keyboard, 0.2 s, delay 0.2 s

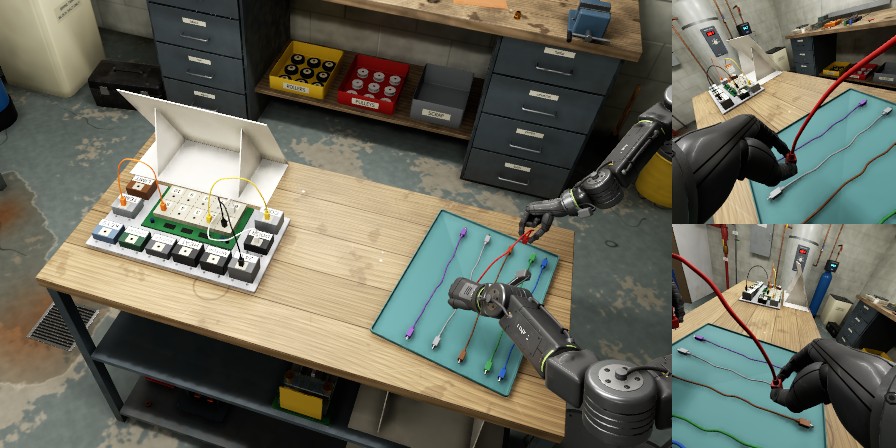R 504 1052 928, -27 90 -36, -82 -2 57, 1, tips 13 29 104, 15 48 105, 5 38 53, -8 36 47, -18 35 43. L 339 1066 755, 26 92 30, 80 -3 -60, 1, tips 13 -31 104, 15 -50 106, 6 -38 53, -8 -36 47, -18 -35 43. Base. Camera 1214, 3 74 67, 100 -5 0

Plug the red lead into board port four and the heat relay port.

R> d3 r27 s22 k3 e3 j2 x1 L> d4 r30 w13 i3 e5 l3 x1
